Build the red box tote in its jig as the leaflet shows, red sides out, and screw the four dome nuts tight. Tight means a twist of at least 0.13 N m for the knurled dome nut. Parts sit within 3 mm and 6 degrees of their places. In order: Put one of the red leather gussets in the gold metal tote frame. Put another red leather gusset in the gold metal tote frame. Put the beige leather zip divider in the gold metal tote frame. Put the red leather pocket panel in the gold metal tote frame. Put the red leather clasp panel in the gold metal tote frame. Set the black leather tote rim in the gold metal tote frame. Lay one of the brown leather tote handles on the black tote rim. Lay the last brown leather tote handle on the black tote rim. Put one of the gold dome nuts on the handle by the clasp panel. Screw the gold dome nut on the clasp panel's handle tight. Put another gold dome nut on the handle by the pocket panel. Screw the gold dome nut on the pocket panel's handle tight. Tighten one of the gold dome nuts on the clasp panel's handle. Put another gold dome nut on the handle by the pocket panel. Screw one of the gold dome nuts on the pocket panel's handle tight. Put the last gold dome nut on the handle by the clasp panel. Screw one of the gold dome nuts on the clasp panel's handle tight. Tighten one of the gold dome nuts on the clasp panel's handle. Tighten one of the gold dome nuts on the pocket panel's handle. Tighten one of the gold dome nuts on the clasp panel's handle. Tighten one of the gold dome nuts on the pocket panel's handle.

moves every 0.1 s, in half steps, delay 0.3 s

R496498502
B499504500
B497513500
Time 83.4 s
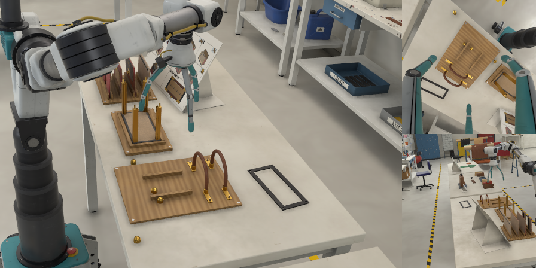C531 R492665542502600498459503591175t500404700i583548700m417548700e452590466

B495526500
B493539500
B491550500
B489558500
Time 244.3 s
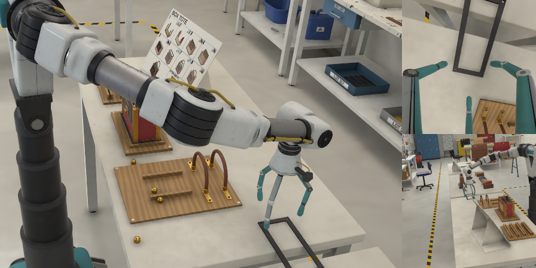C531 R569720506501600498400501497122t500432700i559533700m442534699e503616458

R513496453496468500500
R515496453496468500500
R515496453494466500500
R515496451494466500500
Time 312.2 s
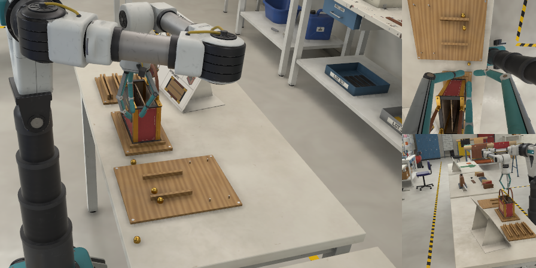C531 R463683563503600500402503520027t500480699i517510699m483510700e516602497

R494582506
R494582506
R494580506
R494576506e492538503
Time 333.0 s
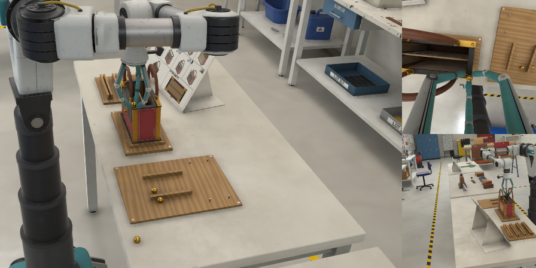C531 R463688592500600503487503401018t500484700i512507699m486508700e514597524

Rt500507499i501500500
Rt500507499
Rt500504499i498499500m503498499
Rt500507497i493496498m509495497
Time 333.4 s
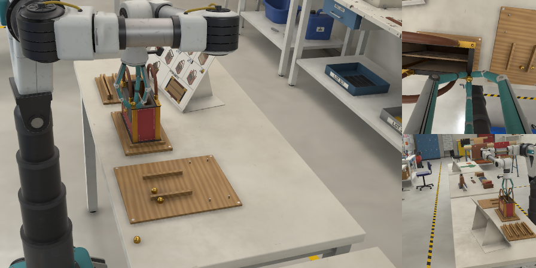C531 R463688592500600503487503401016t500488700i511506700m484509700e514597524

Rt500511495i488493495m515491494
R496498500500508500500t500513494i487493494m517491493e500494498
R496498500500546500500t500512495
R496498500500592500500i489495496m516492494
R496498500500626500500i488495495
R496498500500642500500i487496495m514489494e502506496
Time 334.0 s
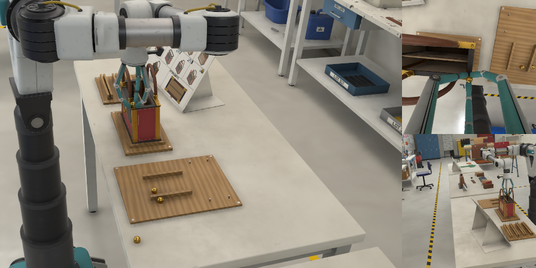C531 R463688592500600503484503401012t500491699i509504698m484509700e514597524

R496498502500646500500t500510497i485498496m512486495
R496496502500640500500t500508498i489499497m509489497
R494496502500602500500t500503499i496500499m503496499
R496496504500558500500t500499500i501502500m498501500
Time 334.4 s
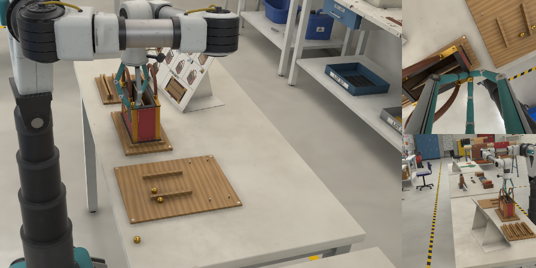C531 R463688590502600502427503432011t500492699i510502698m488512699e514597524

R496498504500524500500t500498500i502503500m495500500
Rt500498499i502504500
R494498502t500498499m495500500
Rt500494500i503505500m495502500
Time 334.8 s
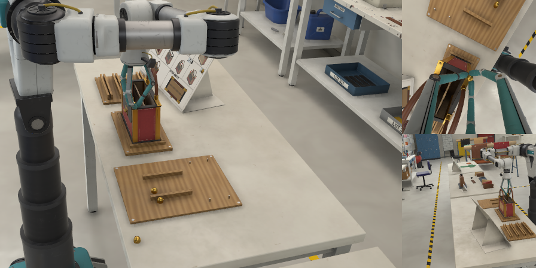C531 R462688588503600501402503480012t500490699i512500699m490513699e514598524

Rt500493500i502506500m496500500
Rt500493500i502507500m498498500
Rt500497500i501503500m501496500
R498498500500492500500t500500501i500501501
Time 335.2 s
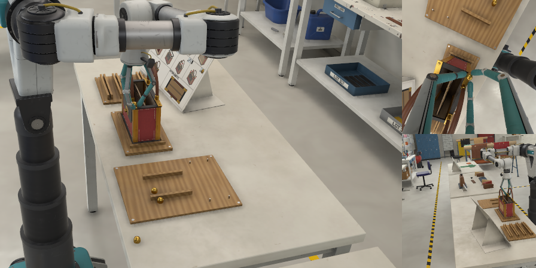C531 R461688589503600501402503482022t500485699i515505699m483514699e514598524

R498498500500454500500
R498498500500410500500m501498500
R498498500500374500500e502490496
R498498500500358498500
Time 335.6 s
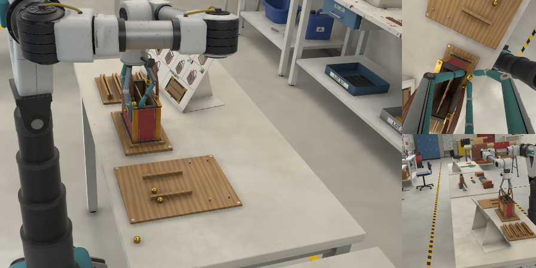C531 R461688589502600501402503479026t500481699i517510699m483511699e514598524

R498498500500352498500
R496500500500358500500
R496500502500396500500
hold
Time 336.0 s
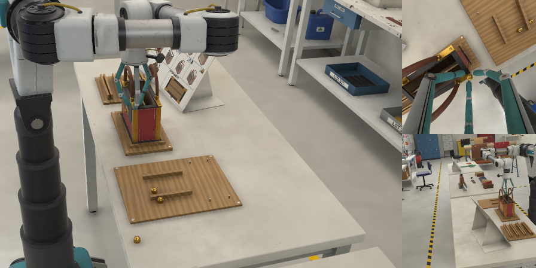C531 R463688590501600503436503423025t500481700i516510700m484509699e514597524

hold
R496498500500494500500
hold
hold
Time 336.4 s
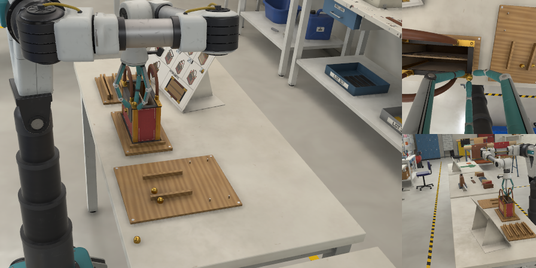C531 R463688592500600503485503401025t500481700i516510700m484509699e514597524

hold
Rt500506499i495497499m504498500
hold
R496498500500502500500i495497500
R496498500500510500500t500502499i499499499
R496498500500546500500t500506498i494497498m507496498e502498496
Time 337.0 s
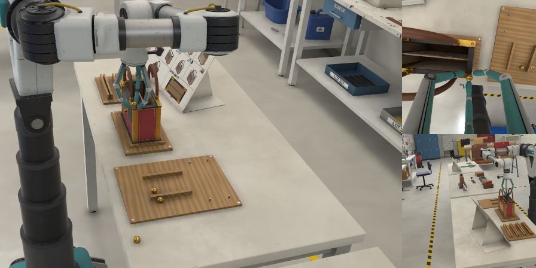C531 R463688592500600503486503401024t500481700i516509700m484509699e514597524

R496498500500590500500t500510496i489494495m512493495
R496498500500624500500t500511496i487493495m513492494
R496498502500640500500t500506498i489496496m509494496
R496498502500644500500t500504499i490498497m506496498e504506494
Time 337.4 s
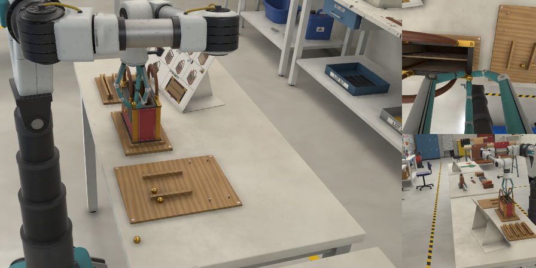C531 R463688592500600503480503402017t500484699i512506699m487508699e514597524

R496498502500638500500t500503499i492498497m505497498
R496498502500602500500t500501499i497499499m502499499
R496498502500558500500t500500499i500501500m499499500
R498498502500524500500t500499500i501501500m498498500
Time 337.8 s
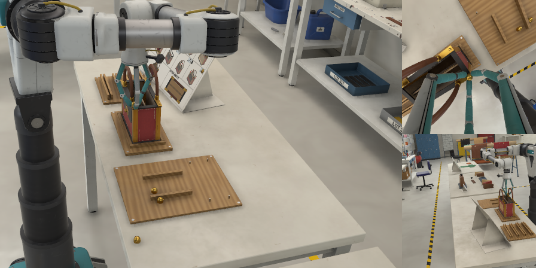C531 R462688590502600502420503440013t500487698i513504699m489507698e514598524

R498498502500500500500t500499500i501502500m497500500
R498498500500458500500t500499500
R496498500500410498500
R496498500500374498500e500490498
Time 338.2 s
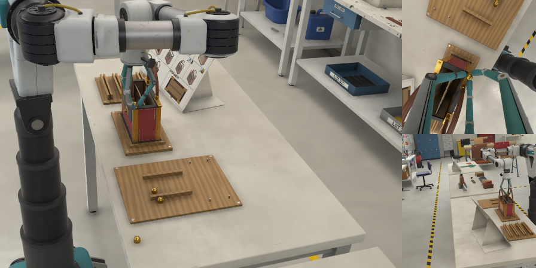C531 R461688589502600502402503480016t500486698i515504699m489508698e514598524

R496500502500358498500i501501500m499500500
R498500502498354500500t500498501i501502500m498501500
R498500500498360500500t500498502i498501501m500500501
R498498500500398500500t500501502i496500501m502499501
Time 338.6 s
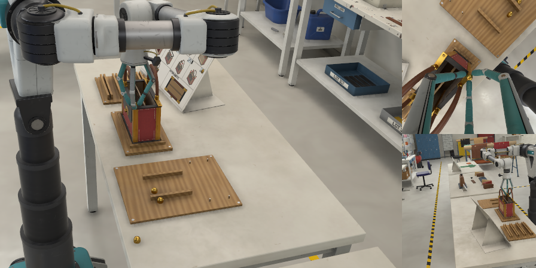C531 R462688589502600502416503446018t500485698i515506699m487508698e514598524

R498498500500442500500t500503501
Rt500501500i499500500m499500500
R494498500500502500500t500505498i494497498m505497498
R494498500500546500500t500509497i489494496m511494496e502498496
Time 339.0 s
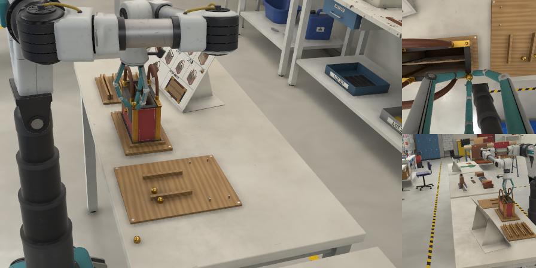C531 R463688592500600503476502403020t500483700i514507700m486508699e514597524

R494498500500590500500t500512496i486492494m514492495
R496498500500624500500
R496498502500640500500i486494494m512491495
R496498502500646500500i485496494e502506494
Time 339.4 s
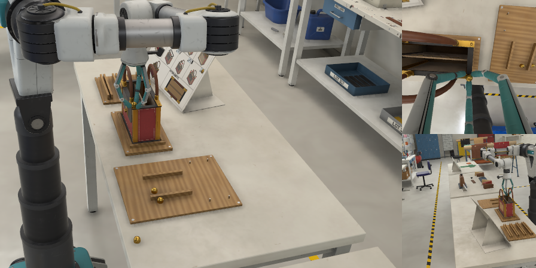C531 R463688592500600503480503402016t500485699i511506699m487508699e514597524

R496498502500640500500t500506498i489497496m508493497
R496498502500604500500t500502499i496499499m503498499
R496498502500560500500t500499500i501500500m499500500
Rt500499500i501501500m498500500
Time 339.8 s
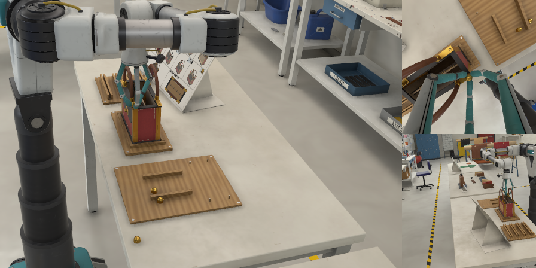C531 R462688589502600502421503439012t500488698i511504699m489508699e514598524

R496498502500500498500t500498500i501502500m497499500
R496498502500456498500t500498500i501502500m496500500
R496498502500410498500t500498500i501502500
R498498502500374500500
